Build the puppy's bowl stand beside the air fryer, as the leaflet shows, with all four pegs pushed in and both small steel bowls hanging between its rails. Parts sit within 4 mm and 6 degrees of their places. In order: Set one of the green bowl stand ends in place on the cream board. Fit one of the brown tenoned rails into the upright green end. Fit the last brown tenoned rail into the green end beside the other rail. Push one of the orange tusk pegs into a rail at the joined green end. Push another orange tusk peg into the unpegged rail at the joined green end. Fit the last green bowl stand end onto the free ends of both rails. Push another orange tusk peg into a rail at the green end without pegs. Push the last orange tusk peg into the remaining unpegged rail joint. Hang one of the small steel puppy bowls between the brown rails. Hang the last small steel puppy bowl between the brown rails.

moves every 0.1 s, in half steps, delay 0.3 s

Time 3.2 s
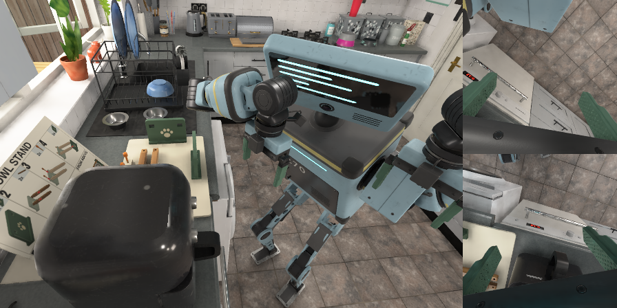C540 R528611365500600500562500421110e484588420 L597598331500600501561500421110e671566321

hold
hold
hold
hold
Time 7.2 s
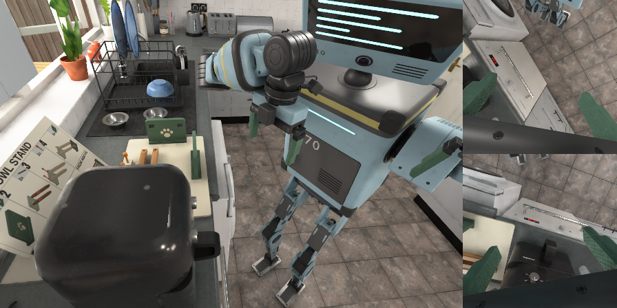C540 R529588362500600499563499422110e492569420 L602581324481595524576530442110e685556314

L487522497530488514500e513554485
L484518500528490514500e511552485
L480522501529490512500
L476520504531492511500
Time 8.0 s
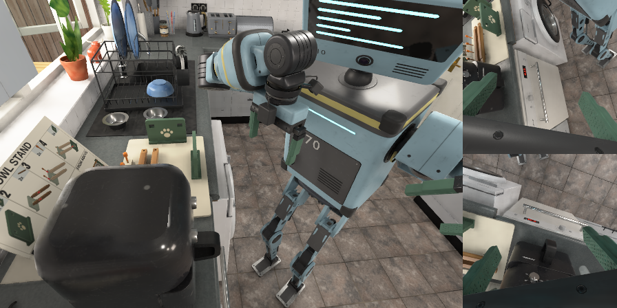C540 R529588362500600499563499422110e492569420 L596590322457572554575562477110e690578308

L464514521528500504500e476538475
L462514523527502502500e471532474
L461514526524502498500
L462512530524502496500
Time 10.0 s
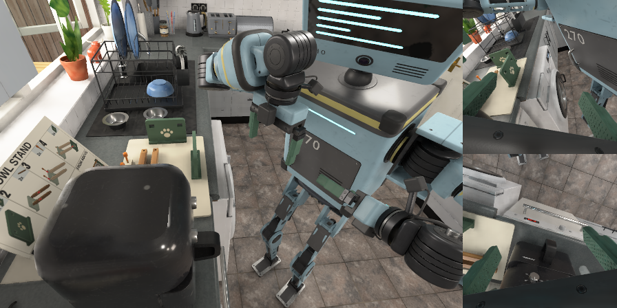C540 R529588362500600499563500422110e492569420 L567602347466529589583554515110e662596288

hold
hold
R494506510500518498460e491486523 L503502497497516495460
R489512521498540499460e482472545 L507508494493532487460
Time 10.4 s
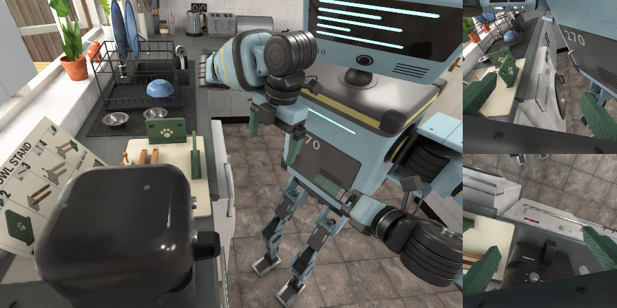C540 R529588362500600499563499422110e492569420 L567602348466528590583553515110e661596288

R479516532495560497460e474478557 L494520501488542476460
R476522538495574495460e469496559 L480534511486540468460
R473524543495586495468e468500565 L457548528489518472468
R472528548494594493500e467502571 L444558542493492479500
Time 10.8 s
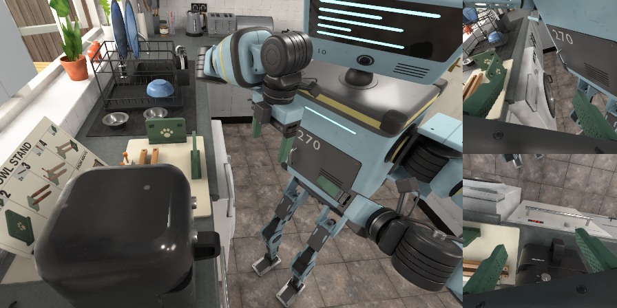C540 R528590365500600498547498412085e491566425 L568603347482533593588548500084e655596286

R473526550494598493500 L450548541497480486500
R473526550496598491500 L460536532498480492500
R474526547497598488500 L477518516499486496500
R474526545497598486500
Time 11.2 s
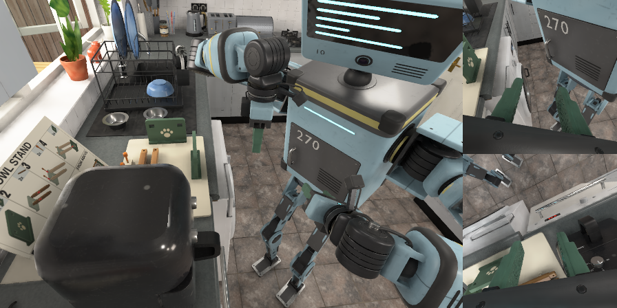C540 R522595374502600493483493402045e484565439 L558614354497541591595530490045e635596284

R474526545496598484500e487506577
R475524543496598484500e492504578 L500500500
R475524543496598484500e495506577
R475524541496596484500
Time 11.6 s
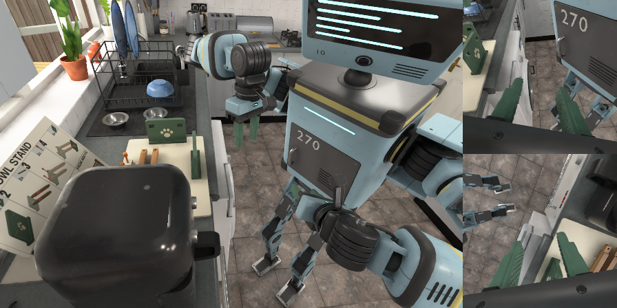C540 R516601384504599488421496438045e479567454 L554617356491541591596527497045e633597284

R473524543498596482500 L500500500
R472526546498598482500
R472526548497596480500
R472526548499596478500e510520578
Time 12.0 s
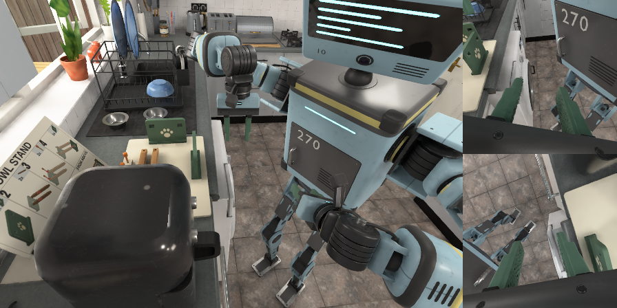C540 R511606393505598481400506506045e478568471 L554617357491541591596527498045e633597284

R474526547500596473500e515518574
R476526545499594471500
R475524543499594471500
R475524543499594471500
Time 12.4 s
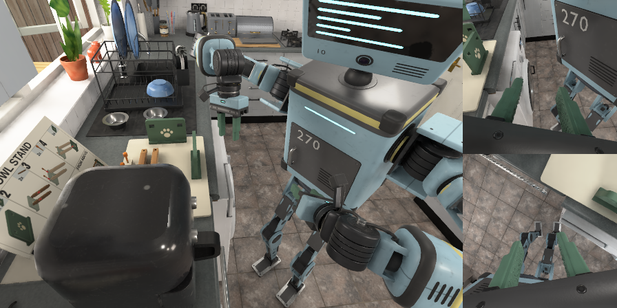C540 R505612403506597476431521569045e479573487 L554617357491541591596527498045e633597284

R475524541499594469500
R475524543499594469500
R472526546499594471500
R470528548499592469500
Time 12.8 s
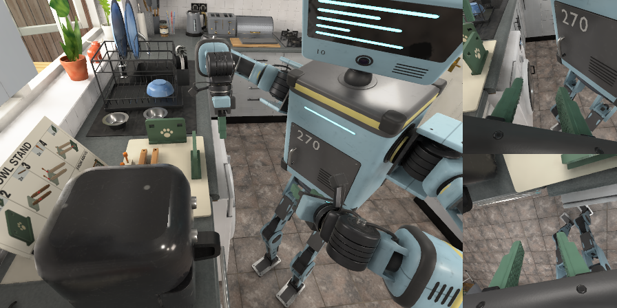C540 R499617413508595469497531595045e483580502 L554617357491541591596527498045e633597284

R466532557500592467500
R464536564500588465500
R465534560499578467500
R469530552499568471500
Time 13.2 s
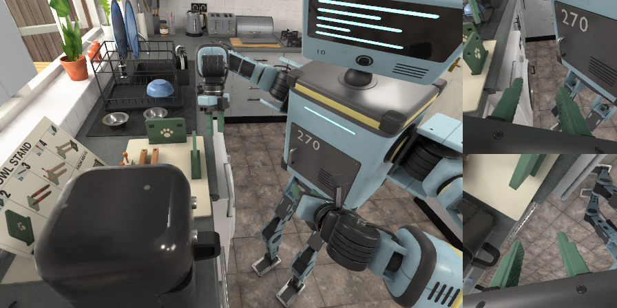C540 R493623422507593463565524572045e490588516 L554617356491541591596527498045e633597284

R477522540501552477500
R484516526501534485500
R491508512501518494500
hold
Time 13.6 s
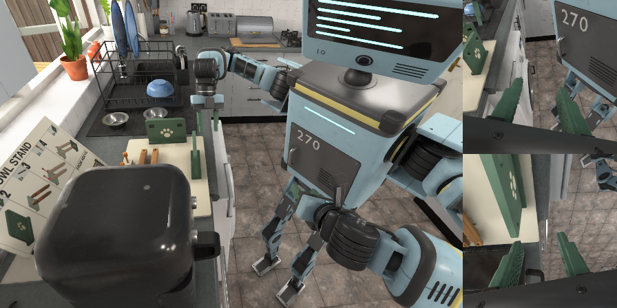C540 R486630435506591459597505525045e502596529 L554617357491541591596527498045e633597284

R500500500500500500500
hold
R496502499
R476516495
R455532490500498500500
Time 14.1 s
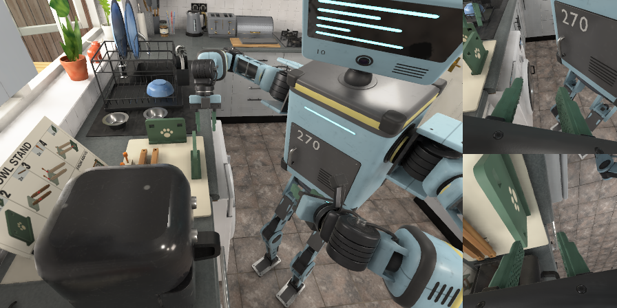C540 R484632437506590458599500514045e505598532 L554617356491541591596527498045e633597284

R448546488
R456554488
R473560492
R489560498
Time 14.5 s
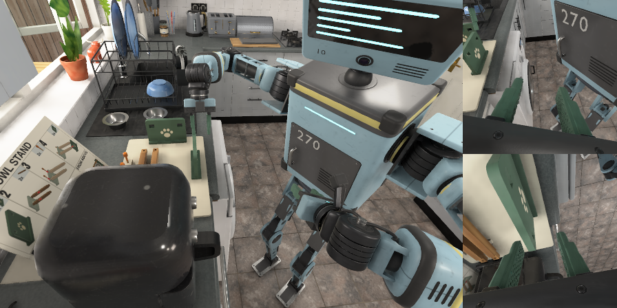C540 R478636436507590458599500515045e503597530 L554617357491541591596527498045e633597284

R498556500
R500548502
R500528500
R500510500
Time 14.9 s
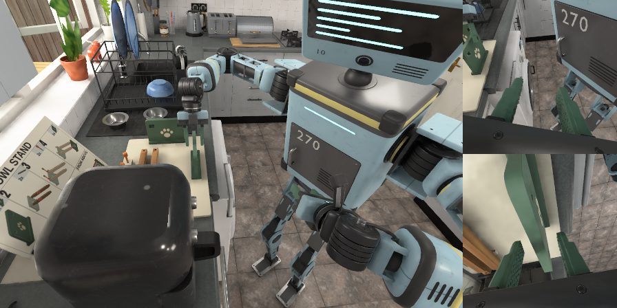C540 R473649434507590458599500515045e501597528 L554617357491541591596527498045e633597284

hold
R500500500500498500460
R500500500500498500460
R500500500500500500460
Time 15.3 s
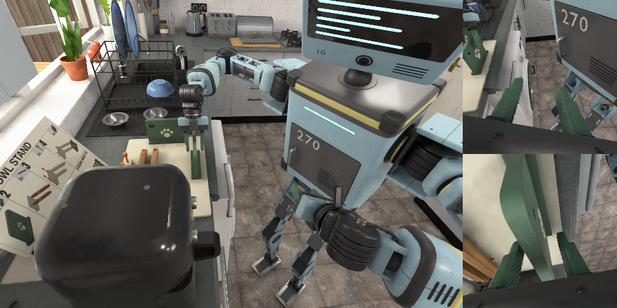C540 R473654434506590458599500515045e500598528 L554617357491541591596527498045e633597284

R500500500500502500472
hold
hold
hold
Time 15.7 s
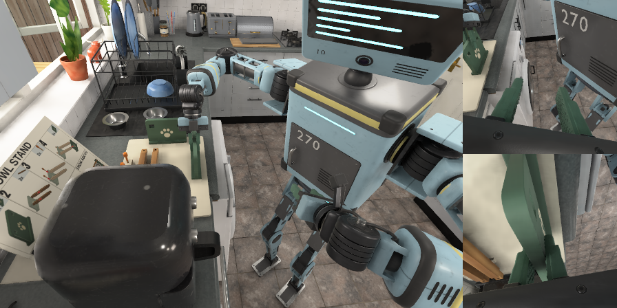C540 R473654434507590458599500515014e500598528 L554617357491541591596527498045e633597284

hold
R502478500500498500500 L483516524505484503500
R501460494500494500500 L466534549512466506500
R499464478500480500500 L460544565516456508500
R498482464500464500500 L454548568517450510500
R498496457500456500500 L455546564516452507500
